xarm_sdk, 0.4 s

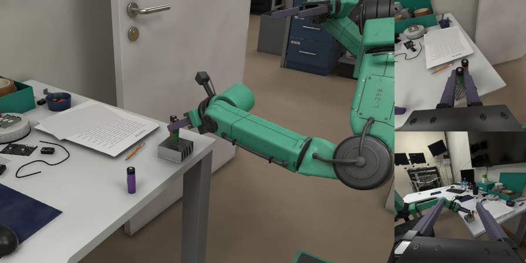R 344 -77 346, 38 92 -7, 90 -38 -22, 80. L 506 200 87, 80 -22 -57, -27 -96 0, 17. Camera 0 953 550, 45 -76 -47, -85 -52 4
right.set_servo_cartesian([344.4, -76.5, 346.1, -108.3, -76.9, -4.5])
right.set_gripper_position(850)
left.set_servo_cartesian([506.3, 200.4, 87.2, -179.7, -55.6, -15.8])
left.set_gripper_position(178)

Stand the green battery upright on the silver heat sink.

right.set_servo_cartesian([344.4, -76.4, 346.1, -108.2, -77.0, -4.5])
left.set_servo_cartesian([505.8, 199.5, 82.0, -179.6, -55.3, -15.9])
left.set_gripper_position(5)
